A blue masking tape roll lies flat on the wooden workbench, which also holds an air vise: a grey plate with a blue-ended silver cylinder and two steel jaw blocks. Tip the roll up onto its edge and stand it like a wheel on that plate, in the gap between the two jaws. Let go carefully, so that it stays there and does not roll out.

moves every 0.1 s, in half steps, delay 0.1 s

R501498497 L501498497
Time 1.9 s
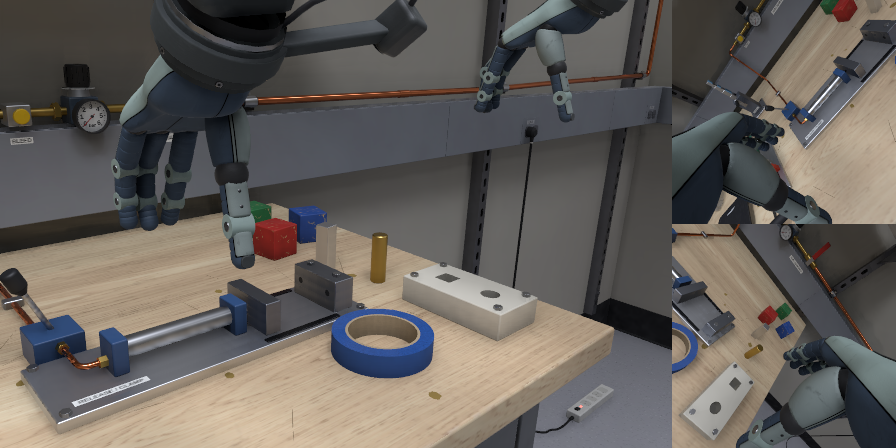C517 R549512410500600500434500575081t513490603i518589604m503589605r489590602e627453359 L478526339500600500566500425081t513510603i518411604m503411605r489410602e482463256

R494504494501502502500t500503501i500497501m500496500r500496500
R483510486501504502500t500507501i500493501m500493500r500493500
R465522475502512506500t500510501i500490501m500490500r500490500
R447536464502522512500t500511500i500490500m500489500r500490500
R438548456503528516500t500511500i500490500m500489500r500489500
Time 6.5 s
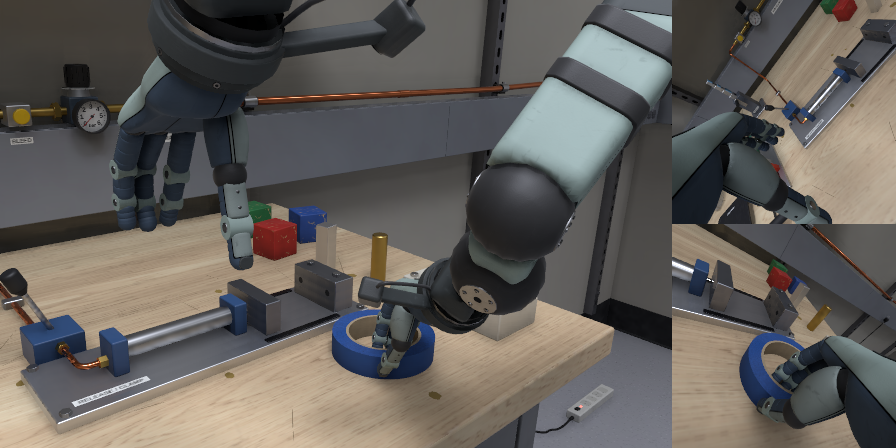C517 R514574386469594516497483598012t513523605i518548606m503547605r489552602e562478356 L478526338500600500566500425081t513510603i518411604m503411605r489410602e482463256

Rt502525491
Ri499485494
R502496499
R502486499
R502474499499502503500
R503460501488506508500
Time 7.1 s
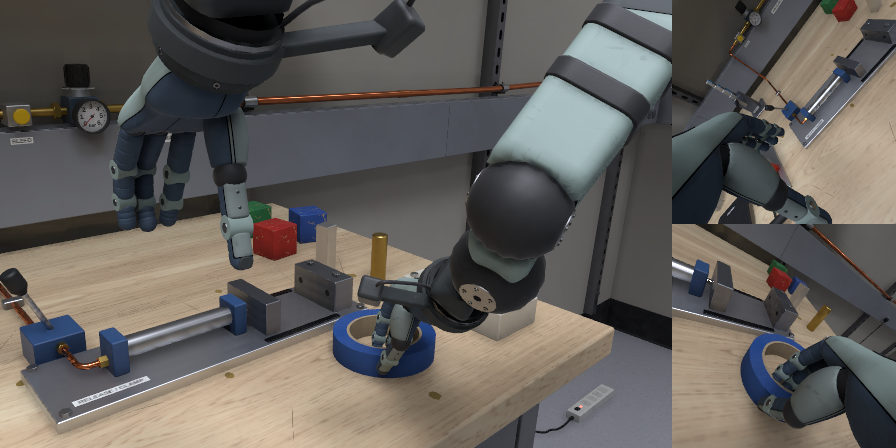C517 R514573386469594516497483598011t513524605i518548606m503546605r489552602e563477356 L478526338500600500566500425081t513510603i518411604m503411605r489410602e482463256

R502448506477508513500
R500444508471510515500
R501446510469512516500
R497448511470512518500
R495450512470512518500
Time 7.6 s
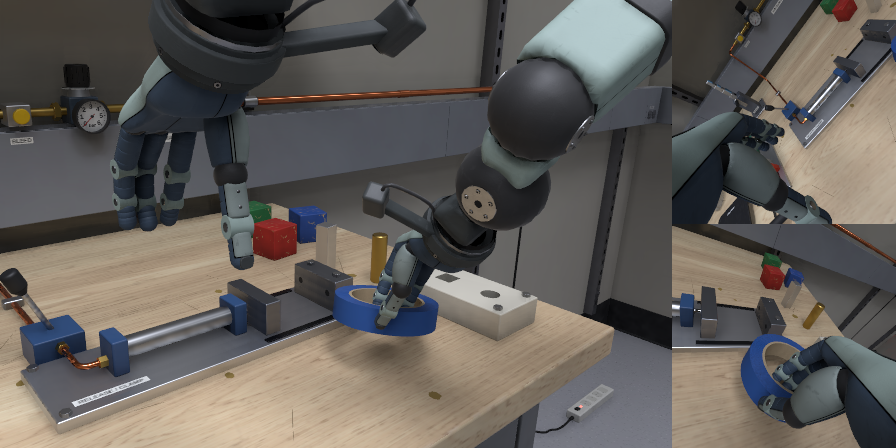C517 R513560387460592500506503600011t513524605i518548606m503546605r489551602e576468363 L478526338500600500566500425081t513510603i518411604m503411605r489410602e482463256

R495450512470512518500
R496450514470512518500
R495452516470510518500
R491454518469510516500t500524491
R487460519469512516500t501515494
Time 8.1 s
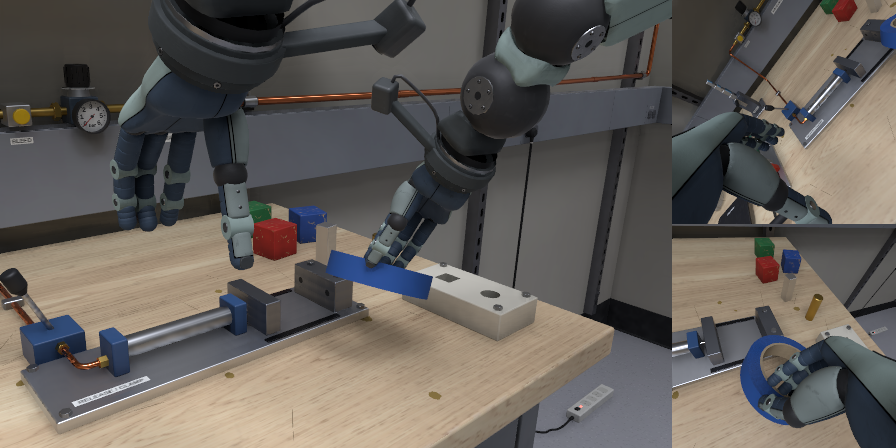C517 R511548390446582483514529595009t514525605i518547606m503547605r489551602e592466370 L478526338500600500566500425081t513510603i518411604m503411605r489410602e482463256

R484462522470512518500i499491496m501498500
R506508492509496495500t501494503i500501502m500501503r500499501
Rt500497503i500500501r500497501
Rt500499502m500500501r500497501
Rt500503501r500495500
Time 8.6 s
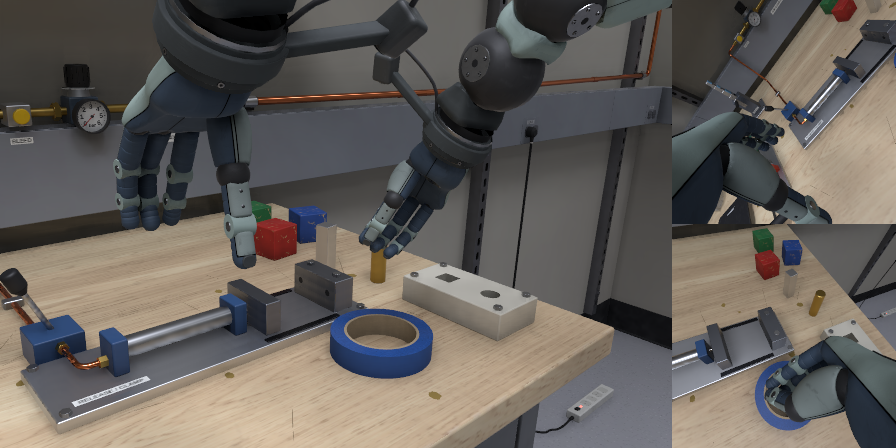C517 R509544392441577476515540591000t512533604i518543606m503542605r489548602e594466371 L478526339500600500566500425081t513510603i518411604m503411605r489410602e482463256

R503500501t501504499i500497499m500498499r500495500
Rt502512495i499492497m500496498
R502502499t502513494m500497498r500499500
R502506493503500497500t501500499i500503501m500507501r499509501
R505512488510500493500t500482502i501518502m499518502r499520501
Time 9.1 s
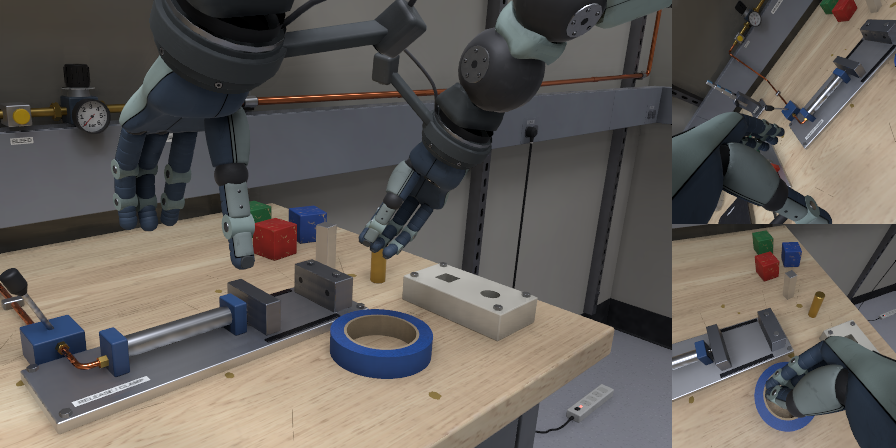C517 R509544392441577476515539591000t512536603i517542605m503541604r489543602e594466371 L478526339500600500566500425081t513510603i518411604m503411605r489410602e482463256

R504518486517498488500t500472501i501524500m499526501r500522500
R504524484523498487500i500519499m500519500r501515499
R504528484526498484500i499514498m501514499r501511499
R504528486528498483500
R504528486528498481500
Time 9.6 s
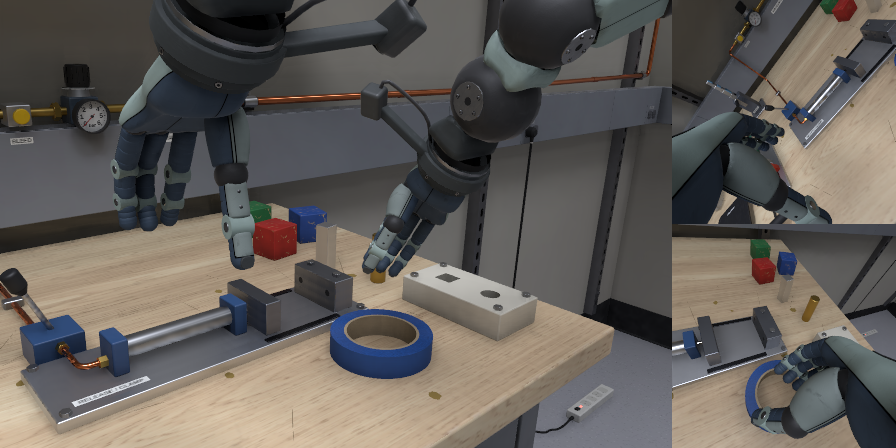C517 R510550389450586489517522596044t512510605i518566606m503567606r489567602e585465365 L478526338500600500566500425081t513510603i518411604m503411605r489410602e482463256

R505530488528498481500r500502500
R503530491528498483500
R503530491526498484500
R503528491524498484500
R502526493521498487500
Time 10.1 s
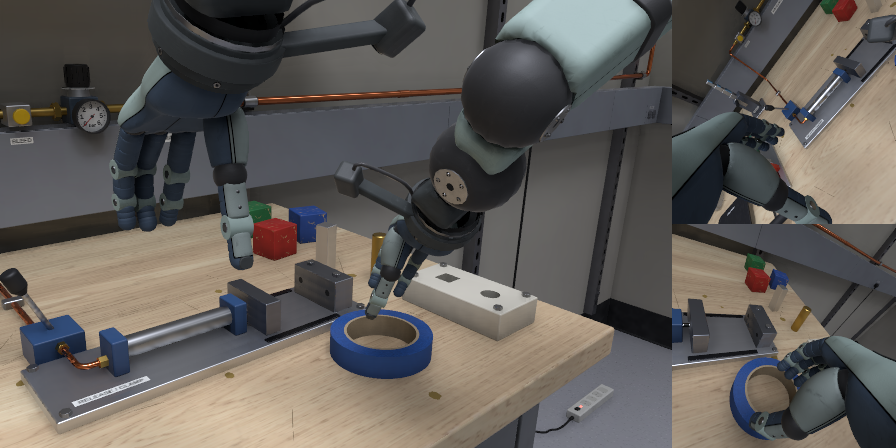C517 R511558387465593511516495599050t512508604i517570605m503571605r489571602e569468355 L478526338500600500566500425081t513510603i518411604m503411605r489410602e482463256

R501522496514500491500
R501516497507500496500
R504508499
hold
hold
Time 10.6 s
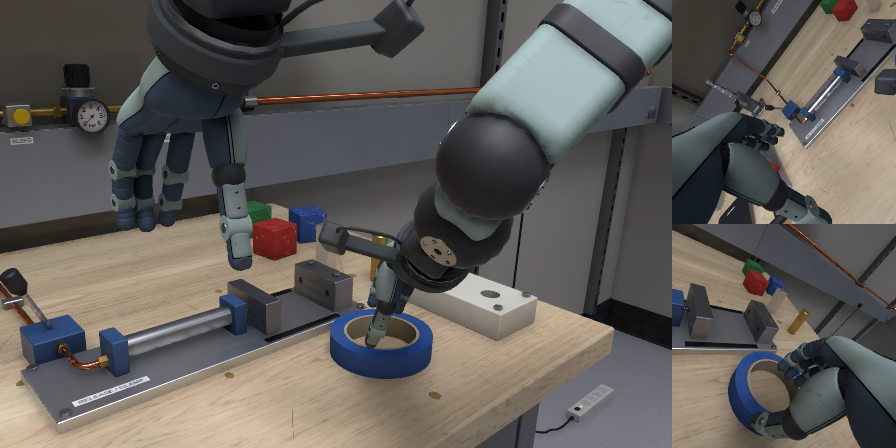C517 R511563387472594521515483597050t512508604i517570605m503571605r489571602e561473349 L478526338500600500566500425081t513510603i518411604m503411605r489410602e482463256

hold
R504510499t501503500i500497500m500498500r500498500
R504524499t501506500i500494500m500495500r500495500
R502538499
R499544498t500505500i500495500m500495500r500495500e483542518
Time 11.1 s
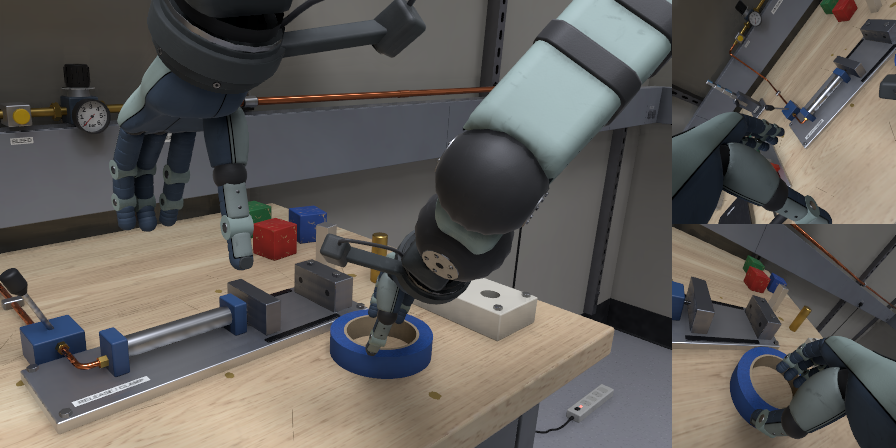C517 R511567387472594521515483597043t513512604i517567605m504568605r490568602e560475350 L478526338500600500566500425081t513510603i518411604m503411605r489410602e482463256

R499538498t500504500i500495500m500495500r500495500e488540523
R502524499t500504500m500495500r500495500e493532519
R502510499t500503500i500496500m500495500r500495500
R504502499t500504500i500496500m500495500r500495500
Ri500496500m500495500r500495500
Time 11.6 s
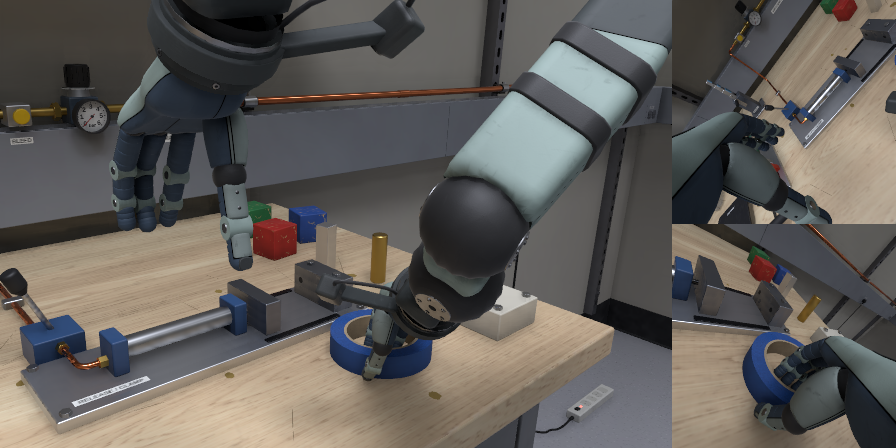C517 R511574387472594521515483597030t513517604i517560605m504560605r490561602e557482353 L478526338500600500566500425081t513510603i518411604m503411605r489410602e482463256

Rt500504500i500496500m500495500r500495500
Rt500504500i500496500m500495500r500495500
Rt499504500i500496500m500495500r500495500
Rt499504500i500496500m500495500r500495500
Rt500504500i500496500m500495500r500494500
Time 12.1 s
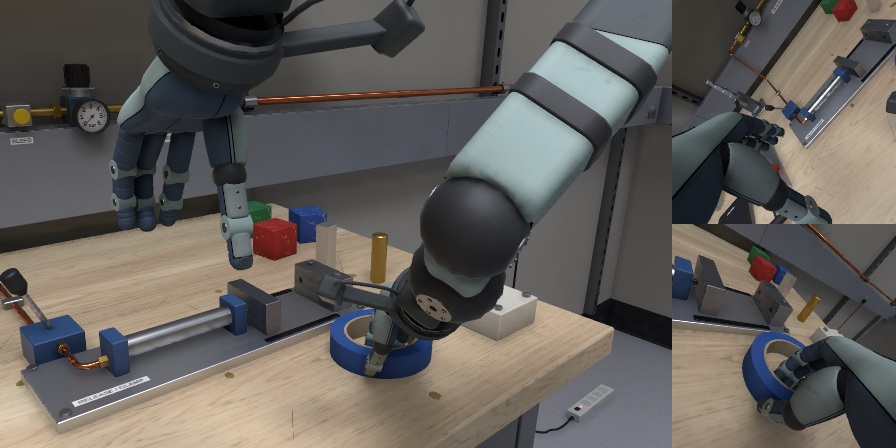C517 R511574387472594521515483597018t513523604i517554605m504553605r490553602e558482353 L478526338500600500566500425081t513510603i518411604m503411605r489410602e482463256

Rt500499500i500496500m500495500r500499500
Ri500496500m500495500
Ri501500500m500495500r500501499
Rt500503500i501500500m500499500r500499499
Rt501513497i500495498m500498498r500498499
Rt502522493i499489496m500496497
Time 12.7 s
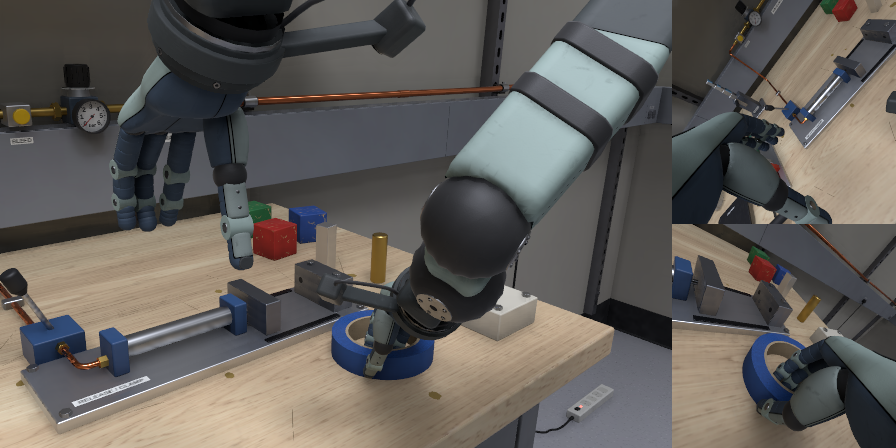C517 R511574387472594521515483597014t513522605i518550605m504547606r489551602e558482353 L478526338500600500566500425081t513510603i518411604m503411605r489410602e482463256

Rt502527490i499486495m500493496r500497499
Rt502525490
R504496499i499486494m501491496
R504486499r501496499
R503472501498502501500i499485494
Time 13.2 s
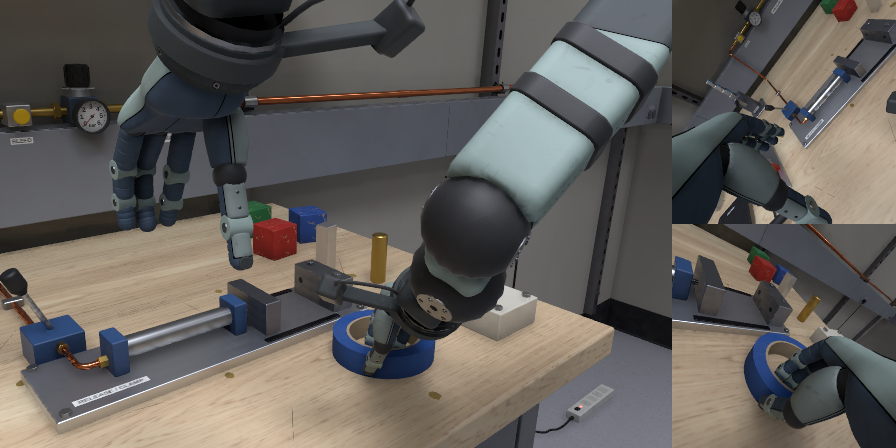C517 R511574386472594521515483597010t513525604i518550605m503547605r489551602e558482353 L478526338500600500566500425081t513510603i518411604m503411605r489410602e482463256

R503456503488504508500t501524491
R504448505478506515500
R506462505483504512500
R504484501493502504500
hold
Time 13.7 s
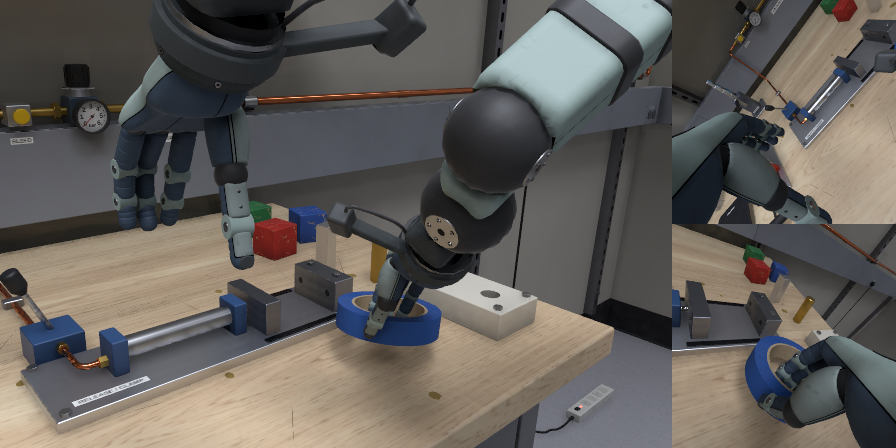C517 R511565387465593511519495598010t514525604i517550605m504547605r490549602e566474358 L478526338500600500566500425081t513510603i518411604m503411605r489410602e482463256

Rt499524491
hold
hold
hold
R506500500
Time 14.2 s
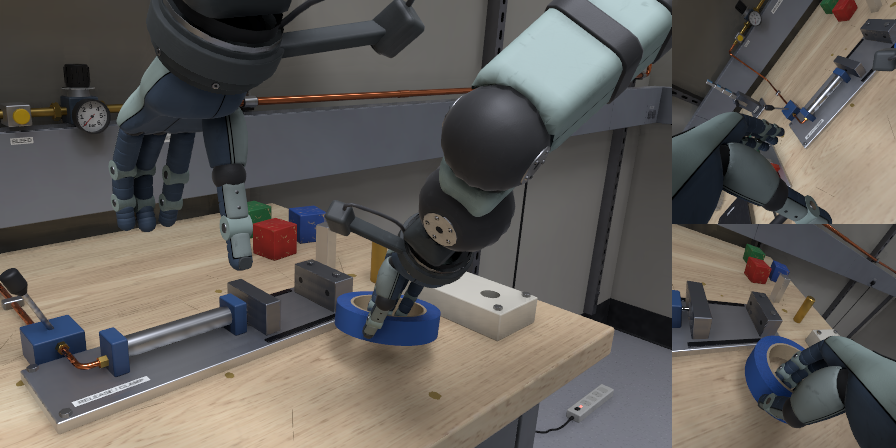C517 R511564387465593511519495598010t514525604i517550605m504547605r490549602e566474358 L478526338500600500566500425081t513510603i518411604m503411605r489410602e482463256

hold
hold
hold
R499476504488504510500t498524490m500492496
R499454511476508518500
R503444516469510520500
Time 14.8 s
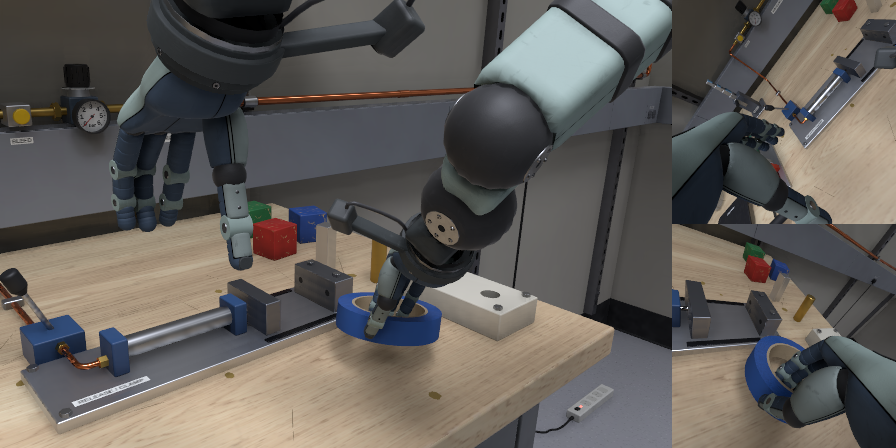C517 R511563387463593509520499598010t514525604i517550605m504547605r490549602e568473359 L478526338500600500566500425081t513510603i518411604m503411605r489410602e482463256

R503446516469510520500
R498444515469510522500
R495444516469510522500
R491450518469508520500
R488456523469508520500
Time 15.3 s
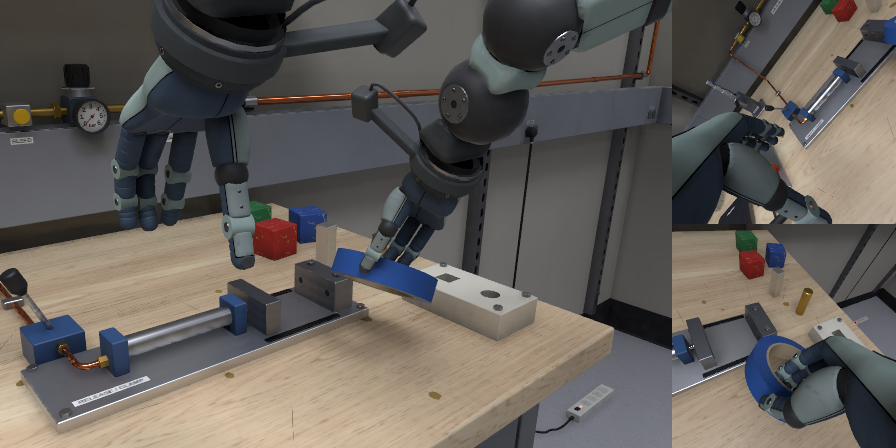C517 R509549391446583487526531591010t513525604i517550605m504547605r490549602e586468369 L478526338500600500566500425081t513510603i518411604m503411605r489410602e482463256

R485460526469510522500
R484464528469510522500
R480470531470510520500
R478476532470510520500
R476484532469510522500
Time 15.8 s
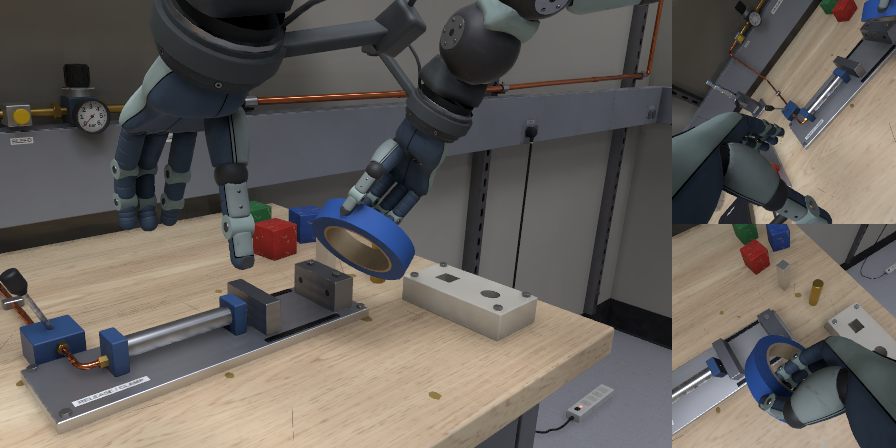C517 R504538398430565471525561576010t513525604i517550605m504547605r490549602e595471376 L478526339500600500566500425081t513510603i518411604m503411605r489410602e482463256

R476492537469510522500
R476494537469510522500
R476496537469510522500
R475498535471510521500t498523491
R476504532470510520500
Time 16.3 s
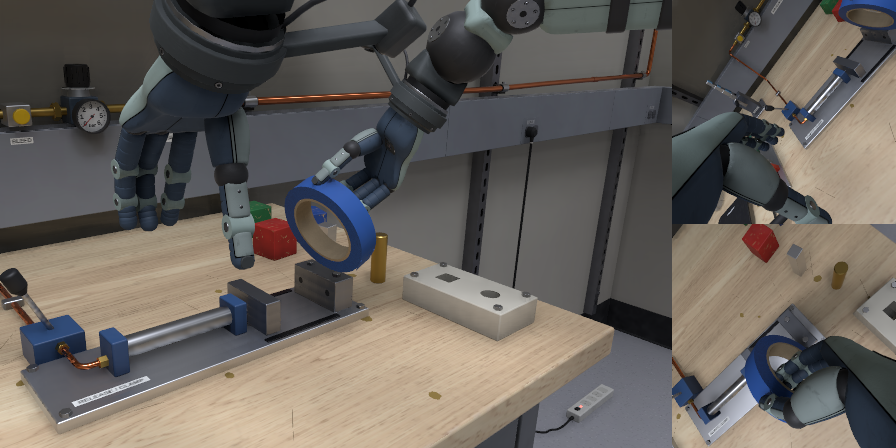C517 R496535407416540463517584552010t513525604i517550605m504547605r490549602e595481382 L478526339500600500566500425081t513510603i518411604m503411605r489410602e482463256

R478510530469508520500
R479520527471508521500
R484536524478508517500
R491546518485506511500
R495540506492502507500
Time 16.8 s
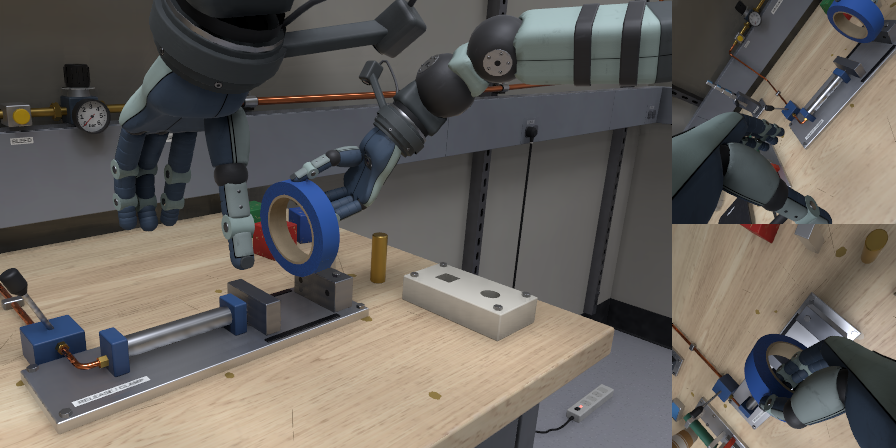C517 R490539416409515462504596528010t512525604i517549605m504547605r490550602e592495386 L478526339500600500566500425081t513510603i518411604m503411605r489410602e482463256

R499526498
R501510497
R503502497500502500500
hold
hold
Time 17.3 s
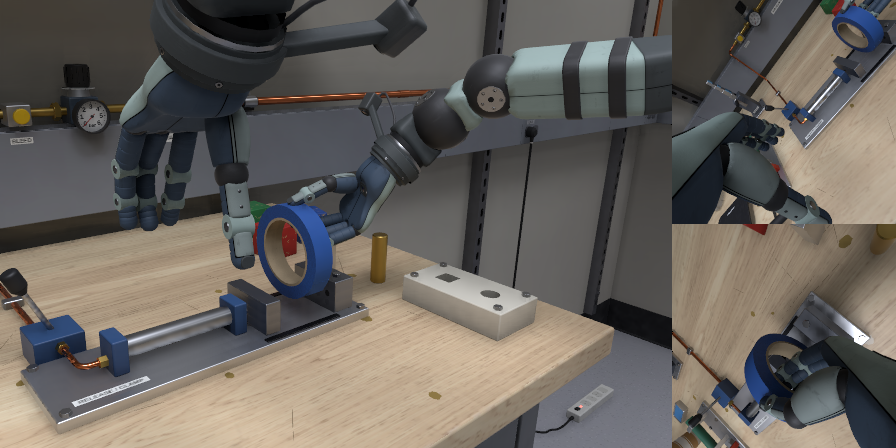C517 R489545417408511463502597524010t512525604i517549605m504547605r490550602e591500387 L478526339500600500566500425081t513510603i518411604m503411605r489410602e482463256

R501498497
hold
R501496496
R498496494
hold
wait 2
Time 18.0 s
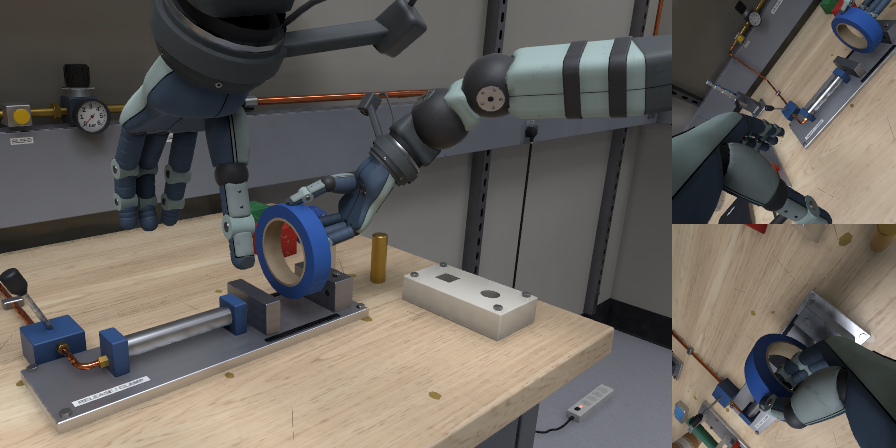C517 R489545417408511463502597524010t512525604i517549605m504547605r490550602e591500387 L478526339500600500566500425081t513510603i518411604m503411605r489410602e482463256

R503500497
R501504497
R501508496
R501508496498502501500
R501508497
R501510497501502502500
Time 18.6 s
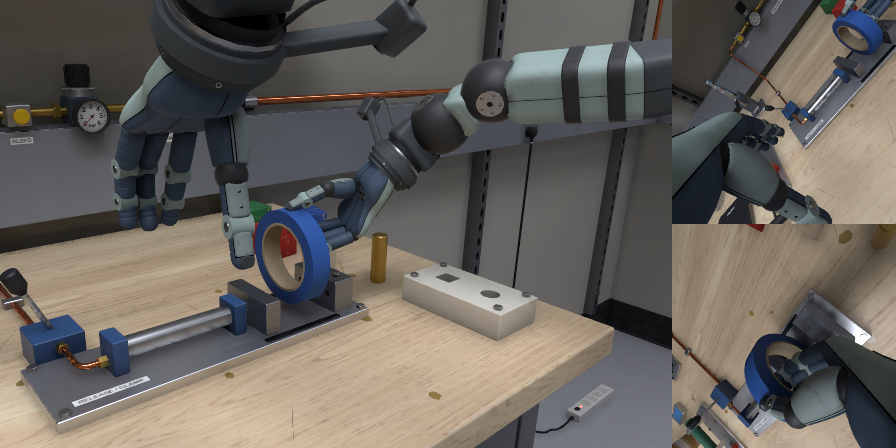C517 R489547417407510464502597523010t512525604i517549605m504547605r490550602e591501388 L478526339500600500566500425081t513510603i518411604m503411605r489410602e482463256

R501510496501502502500
R501508497
R501506497
R503506497
R503506497
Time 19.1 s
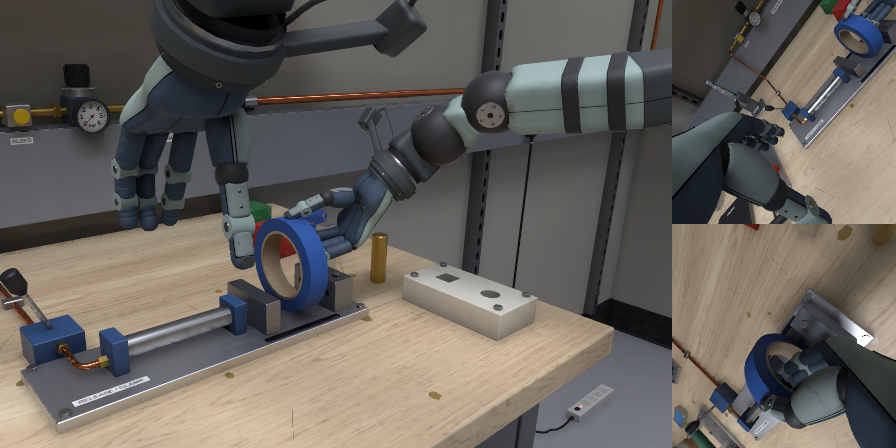C517 R488550417407509465501597523010t512525604i517549605m504547605r490550602e591503388 L478526339500600500566500425081t513510603i518411604m503411605r489410602e482463256

R503504497
R501504497
R501502497
R503502497
R503504495
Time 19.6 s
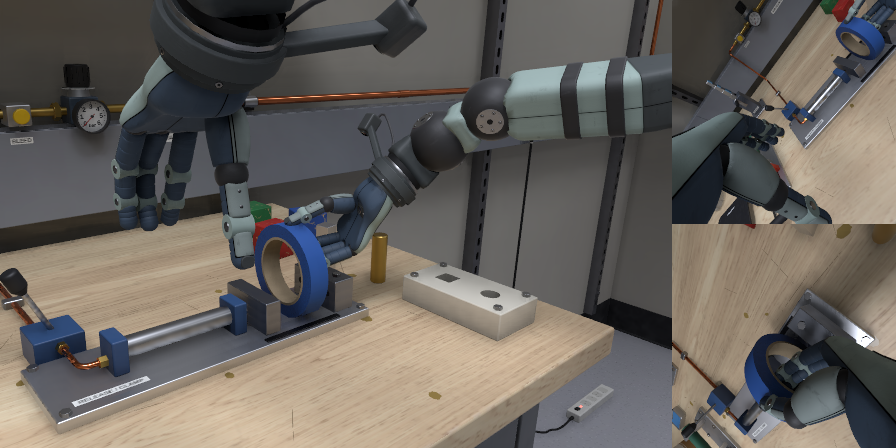C517 R488551417407510465501597523010t512525604i517549605m504547605r490550602e591504388 L478526339500600500566500425081t513510603i518411604m503411605r489410602e482463256

R501498497
hold
hold
hold
hold
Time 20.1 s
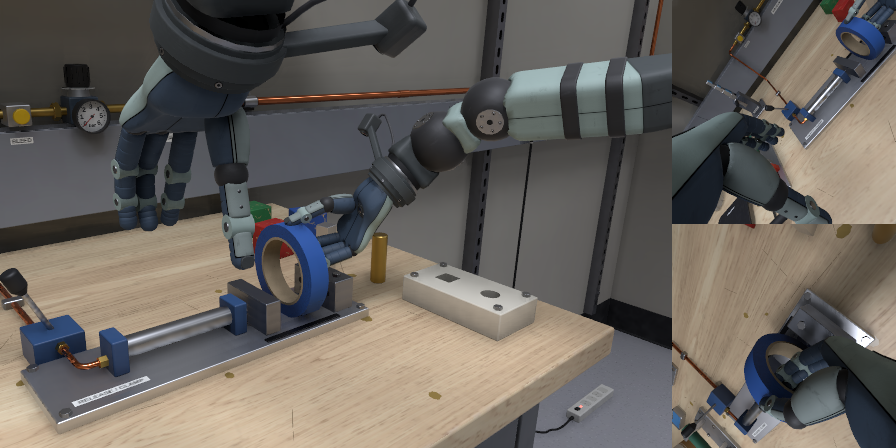C517 R488551417407510465501597523011t512525604i517549605m504547605r490550602e591504388 L478526339500600500566500425081t513510603i518411604m503411605r489410602e482463256

hold
R503498497t500521493i500488495m500494497r500498499
Rt500509498i500495499m500497499r500499500
Rt500499500i500501500m501500500r500501500
Rm500501500
Rr500501500
Rt500500499i500501500m500501500r500501500
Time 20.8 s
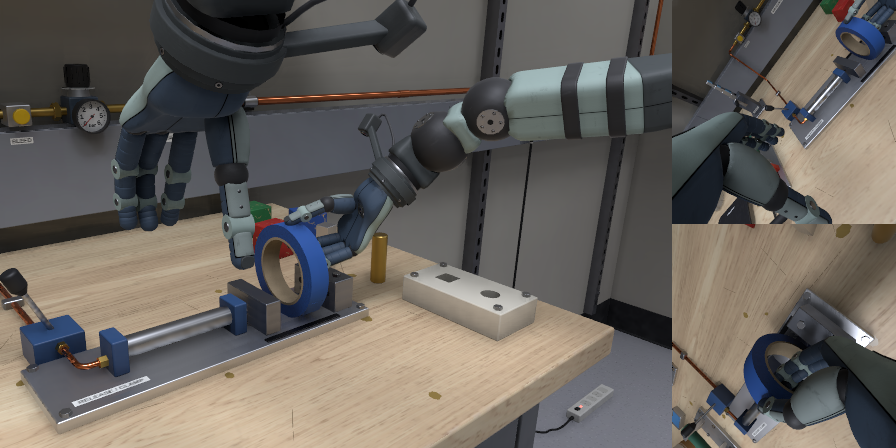C517 R488551416407510465501597523014t512522605i517550605m503548606r490551602e592504388 L478526339500600500566500425081t513510603i518411604m503411605r489410602e482463256

Rt500498500i500502500m500502500r500503500
Rt500495500i500507500m500508500r500506500
Rt500496500m500508500
Rt500499500i501504500
Rt500502500
Rt500503500
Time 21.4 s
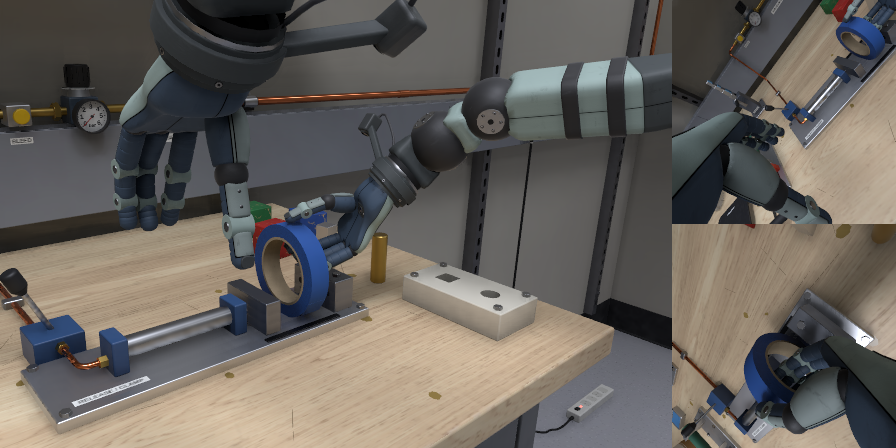C517 R488551416407510465501597523025t512518604i517557605m503555606r490556602e592504388 L478526339500600500566500425081t513510603i518411604m503411605r489410602e482463256

R501496497
hold
hold
hold
Rt500498500i500502500m500503500r500503500
Rt500494500i500506500m500506500r500506500
